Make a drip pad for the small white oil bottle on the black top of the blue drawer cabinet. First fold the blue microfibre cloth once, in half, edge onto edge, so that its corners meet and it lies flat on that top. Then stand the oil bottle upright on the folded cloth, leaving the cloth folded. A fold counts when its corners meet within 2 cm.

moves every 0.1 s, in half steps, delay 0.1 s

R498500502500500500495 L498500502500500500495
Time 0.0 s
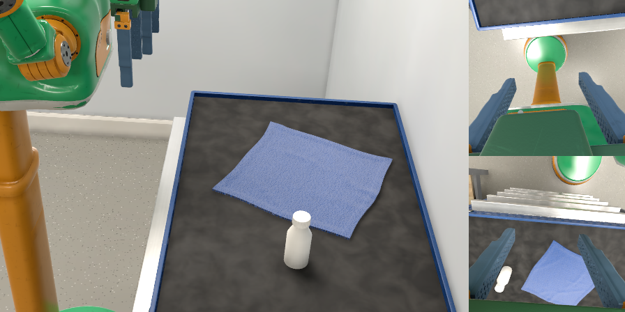C536 R468636483500600501506499600080e423594467 L470648536500600500495500400080e472599585

R508504505500510500500 L514504503500498498500
R521512508500524500490e520498500 L538510506500494496492
R529518511502534500500e531502495 L552514507501490494500
R533522511502536500495e531502495 L556518508501490492495
R531524511502536500500e530502497 L556518506501490492500
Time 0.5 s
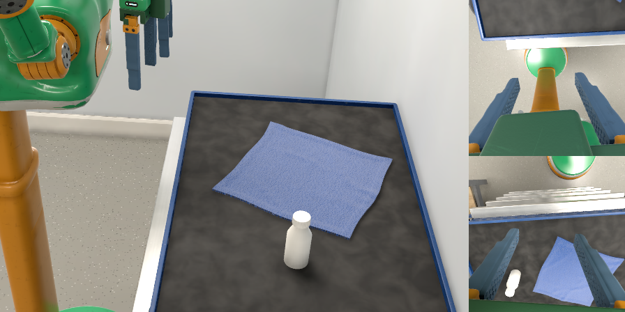C536 R473639484499600502525499597065e427594467 L479650537502600501500501400066e473601585

R529524511502536500496e528504497 L554518505501490492495
R529524513502536500500e530506497 L550520507501490490500
R529528513502536500495e531508495 L550522507501490490495
R529530511502536500500e529508495 L552524507501490492500
R529532511502534498495e527510495 L549526509501490492495
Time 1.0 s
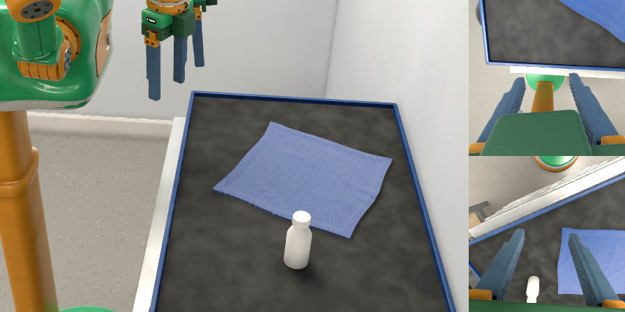C536 R482646486498600503556498583056e436595466 L494656538508600503510502400056e476605584

R529534511502536498500e529512495 L549528509501490490500
R529536511502536500495e531514495 L549528509501488490495
R529538511502536500500e531514495 L548530507501488492500
R527538513502536498495e529516495 L545532509501490492496
R527542513502536498500e529518495 L543532508501490490500
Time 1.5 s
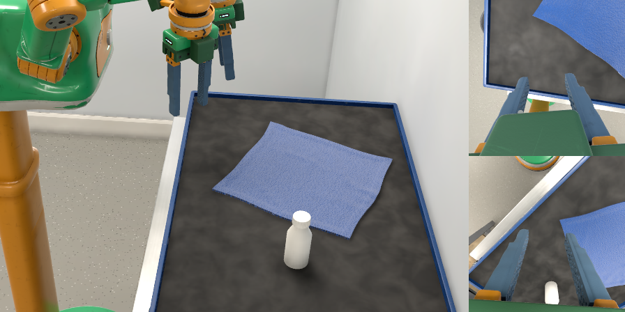C536 R491657489498600505581498559041e444598465 L507664539514599505520502402042e480609583

R527544511502536498495e531518495 L543534508501490490495
R527544509504536500500e531522493 L543536508501490492500
R525546511504536500500e533528493 L541536510501490492500
R525550511502536500500e531530493 L539538508501490492500
R523552510502536498500e531528495 L539540508501490492500
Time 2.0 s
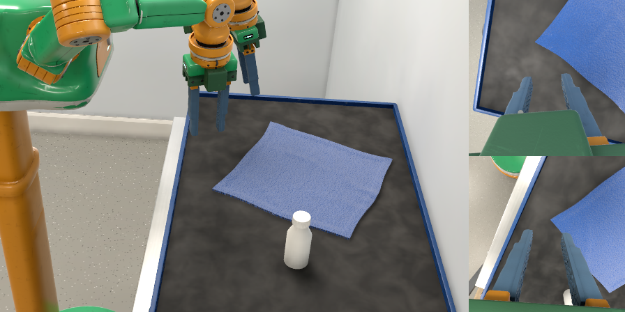C536 R498669491499600508596499528036e453604464 L520674541519598508530502405037e482615580

R523554508502536498500e528528497 L537542510501490490500
R521554508502536500500e528526501 L533542509499492490500
R521556508502536500500 L531544511499490492500
R519558508502536498500 L531546511501490492500
R517560508502536498500 L527548509501490492500
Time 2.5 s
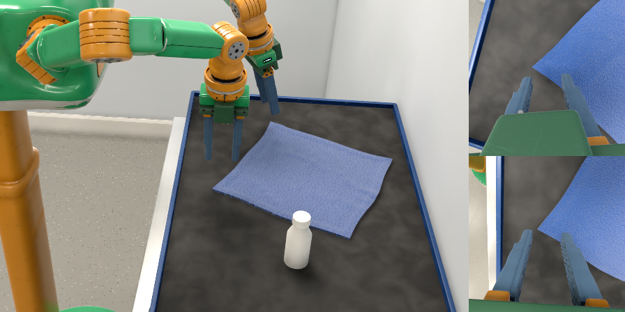C536 R505685492500600509600500494036e461611464 L530687543524596512539501408037e485623577

R514558505502534500500 L521546508501490492500
R508542503500524500500 L511532507501494494500
R502518502500510498500 L504514504
hold
hold
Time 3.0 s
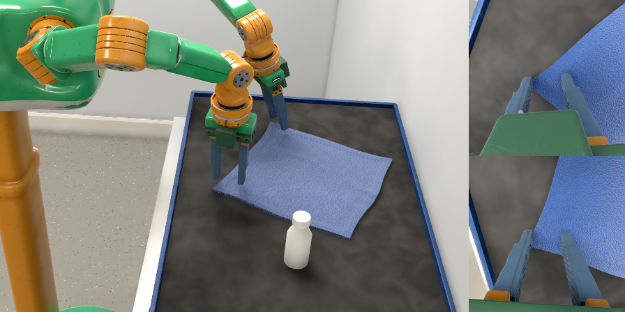C536 R508696493502599510596501473036e466614466 L535696544527595514544501410037e485629574

hold
hold
L498500504
R498500504 L495500506
hold
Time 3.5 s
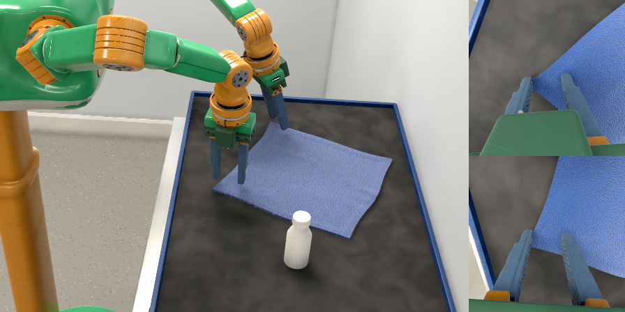C536 R508696493503599510596500473036e466614466 L534695544528595514544500410037e485629575

R496498504
hold
hold
R496502500 L494502503
R492506495 L487506505
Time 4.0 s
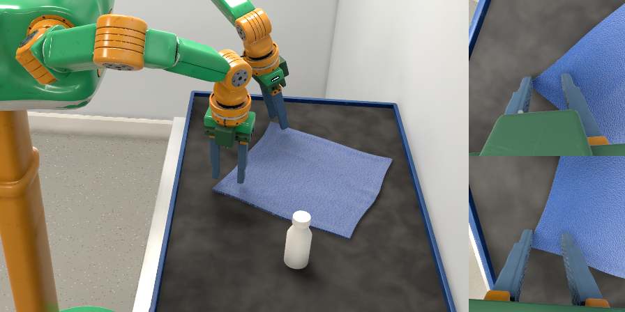C536 R508696493503599510596500473036e465614466 L534695545528595514544500410037e486629575

R491508493 L483510506
R492508495 L485510507
R494508497 L491508505
R496506502 L496508504
R498504502 L496506502
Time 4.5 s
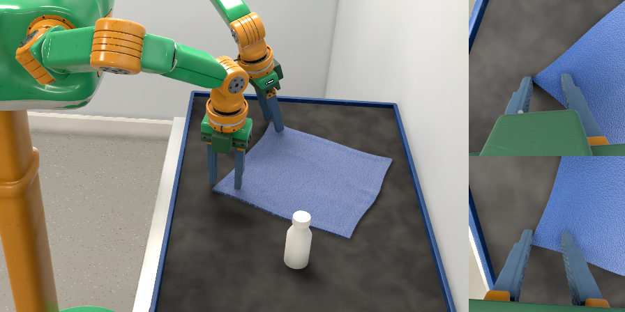C536 R507698492503599510596500473036e465615465 L532698545528595514544500410037e486629577

R498504502 L496504502
R496504502 L496504502
R496504502 L496504504
R498504502 L498504504
R498504502 L498506502
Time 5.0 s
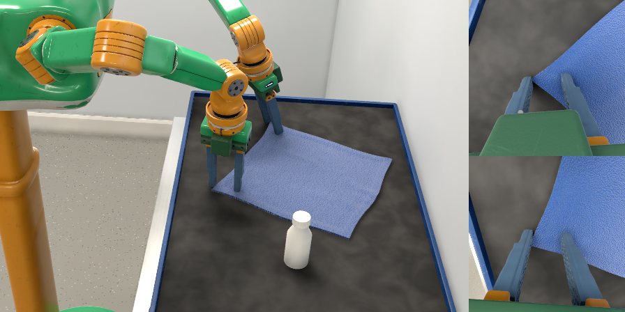C536 R506699492503599510596500473036e465615465 L532699545528595514544500410037e486629577

R498504502
hold
L498504502
hold
R498504502
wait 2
R500504502500500500490 L498504502500500500490
R502504502500500500490 L498504500500500500490
R504504500500500502490 L500504498500500502492
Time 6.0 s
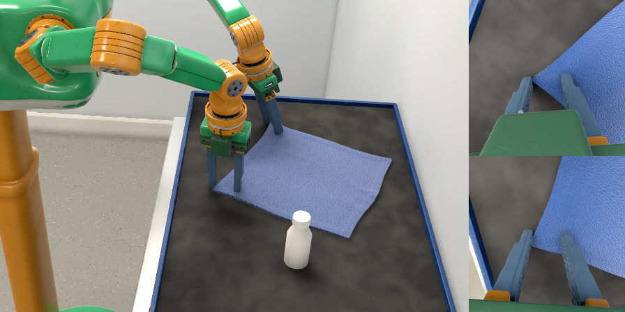C536 R507699492503599510596499473032e465616465 L532699545528595513544499410029e486630577

R504504500 L502506496
R506504501500500500490 L502506496500500500493
R506504499500500500490 L502504496
R506504499500500500496 L502506496500500500495
R506506499 L503506494
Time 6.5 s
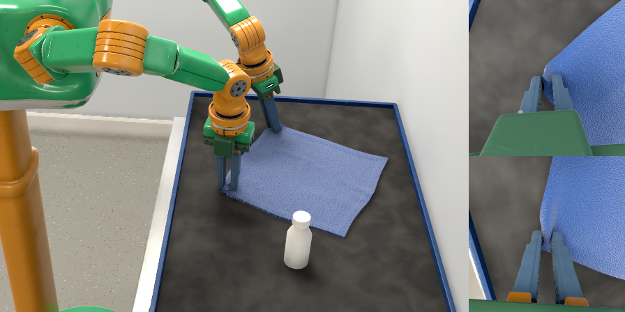C536 R508699491503599510596500473012e466616466 L532699544528595513544499410014e486631575

R506506499 L503506494502500500495
R508506499 L505506494
R506506499 L505506494
R504504498
hold
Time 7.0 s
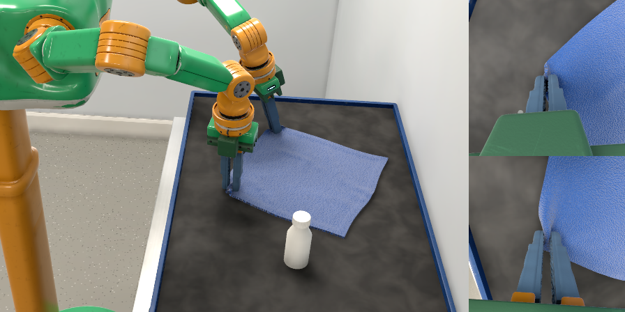C536 R509699491503599510596500473008e467617466 L533699542528595514545500410004e485632572

hold
hold
R489490505 L489492507
R475478512 L472478515
R451476523500500500495 L451474527
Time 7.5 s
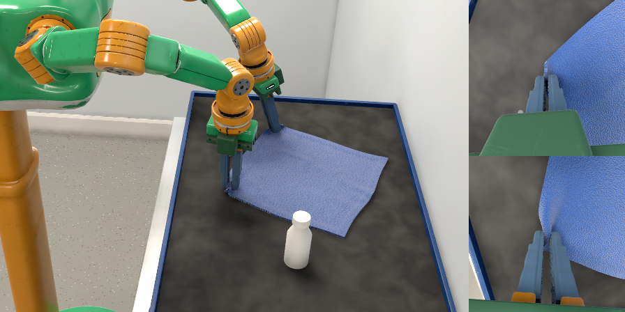C536 R509698491503599510596500473007e467616466 L532698543528595514544500410004e485631573

R430478535e472484483 L432480539500500502500
R415486542e475488485 L417488548
R413494542498500502500e481492490 L413496550
R426500535e489500491 L427500543502498504500
R447502527 L449502531
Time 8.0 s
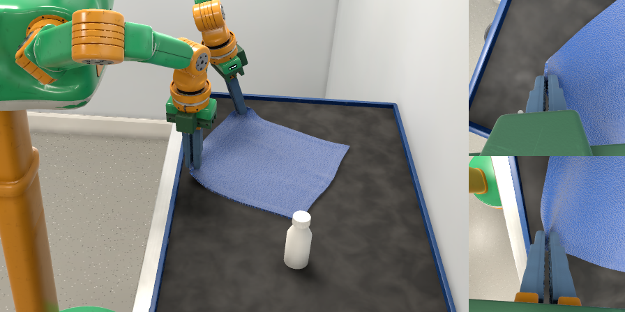C536 R490694501504599509596499473004e459611462 L513694553530595512543498410004e485619589

R472502515 L472502517
R489500505
hold
hold
hold
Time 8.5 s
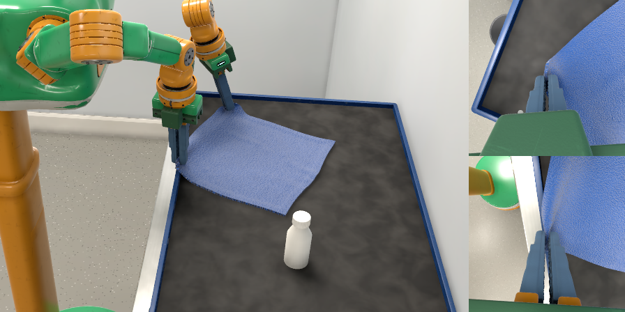C536 R485694504503599510596500473004e458610462 L508694555528595513544500410004e484617593

R506482497500500498500 L508480497498500496500
R517464492 L521460490497500494500
R525452486500500498500 L528446485497500492500
R530444483500502496500 L534438481497502490500
R534442481 L540434480495502487500
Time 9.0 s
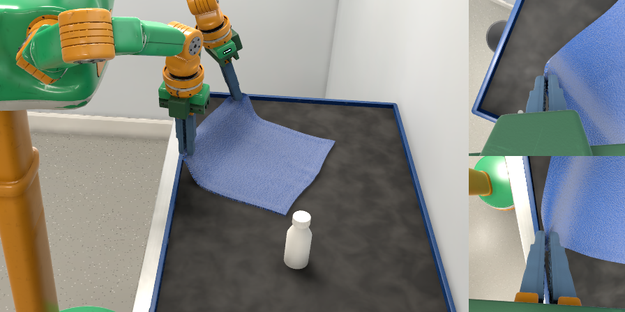C536 R489686502504599511596499473004e455610461 L513685553532594511544496410003e483614593

R540444482500500496500 L544438478495502487500
R546452478501500494500 L553446475495502485500
R553464475501500494500 L559458468494502483500
R557486472501500494500 L564482466494502483500
R561508470501500492500 L566506464492502483500
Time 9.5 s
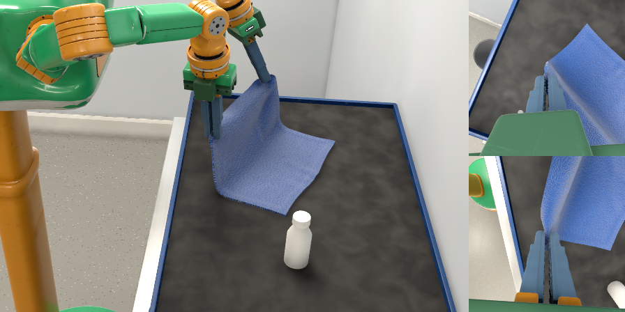C536 R502674495508599513596496472004e454608461 L527671545542591507542487410003e481612588

R557528472 L564528466492504483500
R549542477499500494500 L555544471493504485500
R542552480499500492500 L547554476493502485500
R538556482501500492500 L538560478493502485500
R532558485501502494500 L532562479493504487500
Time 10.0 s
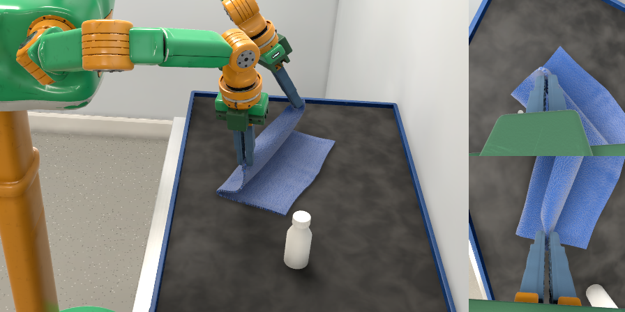C536 R516684487512598514596493473004e461614463 L543682536552585502539478410003e484621579

R527556487501502494500 L530560483495504489500
R523546488 L525550486495502491500
R517534492498500496500 L517538490495502491500
R508520497498500496500 L506522497
hold
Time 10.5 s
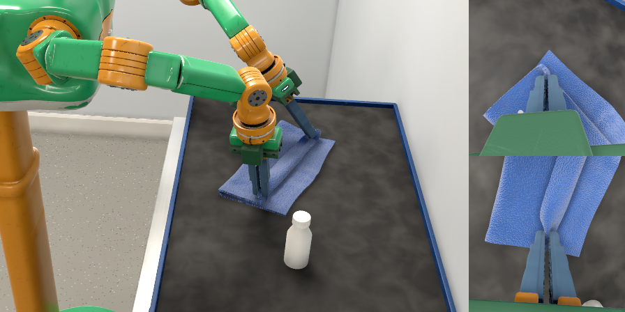C536 R523696483514598514595490472004e467621464 L550695532558581498535472411003e485633573

hold
hold
R498486504 L491486507
R495474508 L482474514
R495470510 L478472518
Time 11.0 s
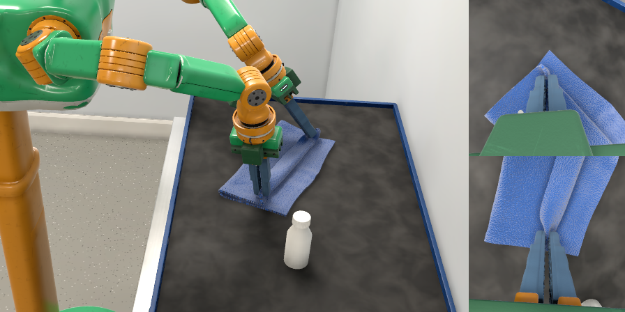C536 R523695483515598514595489472004e467621464 L550694533559581497535471411003e486632574

R495478510 L478480520
R501498506 L487500513
R504518502 L500518504
R506526499 L508526497
R504526498 L509524495
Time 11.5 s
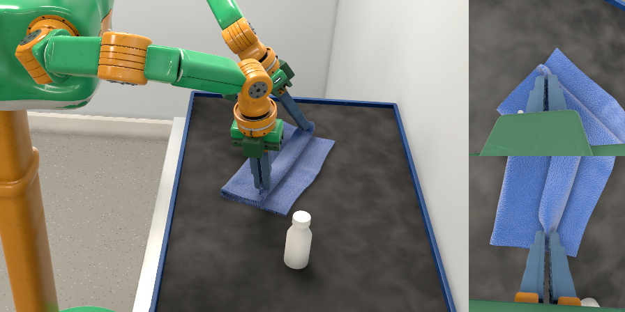C536 R524694485515598514595490472004e467620464 L547693535559581497535471411003e486629578

R498514500 L504514498
R496502504
R496498504
hold
hold
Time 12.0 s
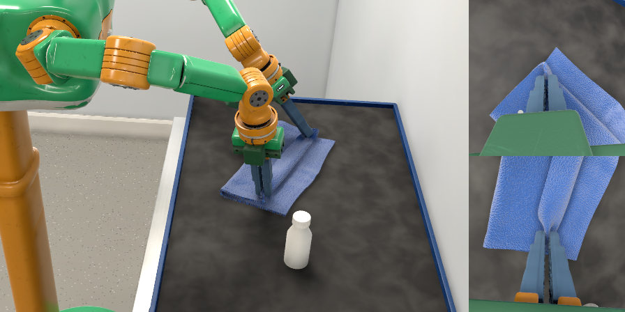C536 R524697484515598514595489472004e468621465 L549696534559581497535471411003e486631576

R502496500500500500515 L500494500500500500517
R504492498500500500532 L502488498500500500533
R504490498 L504486498
R504486498 L504482498
R502474500502506496500 L502474500
